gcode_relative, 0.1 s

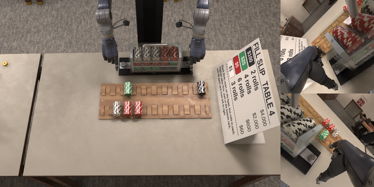R 280 -181 83, 0 0 -100, 98 19 0, 71, tips 15 -12 123, 15 105 124, 6 44 75, -10 40 66, -21 39 60. L 274 219 69, 0 0 -100, -100 9 0, 71, tips 15 11 123, 15 -105 124, 6 -44 74, -10 -40 66, -21 -39 59. Base. Camera 1061 -5 1303, -43 -3 -90, -1 100 -3

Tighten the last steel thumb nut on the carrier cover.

T1 G91 G1 X2.1 Y-7.8 Z8.1 A0.0 B0.0 C-0.7 S72.0
T2 G91 G1 X2.0 Y7.5 Z9.4 A0.0 B0.0 C0.0 S71.1
